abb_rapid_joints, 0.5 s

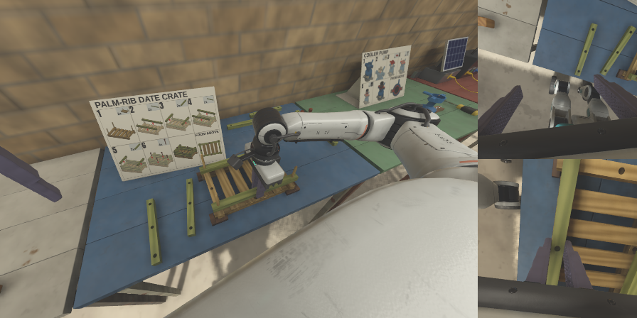R joints 64 58 -74 128 -104 94 -17, 349 -222 870, 0 0 -100, 100 -10 0, 21. L joints 119 53 -87 114 -63 105 -94, 361 220 1118, 0 0 -100, 34 -94 0, 128. Torso joints 365. Base. Camera 139 -38 1332, 58 -32 -75, -48 -88 0
T_ROB_R: MoveAbsJ [64.0,57.6,-73.6,127.6,-104.4,93.5,-16.7], vmax, fine, tool0;
T_ROB_R: g_MoveTo 21.5;
T_ROB_L: MoveAbsJ [118.9,52.5,-87.4,114.5,-62.7,105.4,-94.1], vmax, fine, tool0;
T_ROB_L: g_MoveTo 128.0;
Set_torso [364.7];
Set_base [0.0,0.0,0.0];

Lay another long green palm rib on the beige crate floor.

T_ROB_R: MoveAbsJ [62.6,57.4,-74.5,127.0,-106.4,92.1,-17.0], vmax, fine, tool0;
T_ROB_R: g_MoveTo 0.4;
Set_base [-0.3,0.0,0.0];
